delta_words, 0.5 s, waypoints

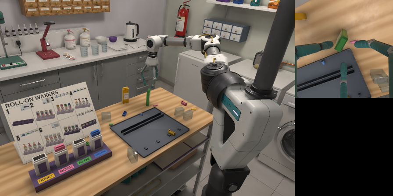R 58 647 1325, 0 100 0, 98 0 -20, 51, tips 0 -32 199, 28 16 199, -28 16 199. Base. Camera 811, 3 49 87, 100 -6 0

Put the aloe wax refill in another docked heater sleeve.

R left 4 down 49 tipaway 0 close 2t500501500i499500500m501500500 B500500500
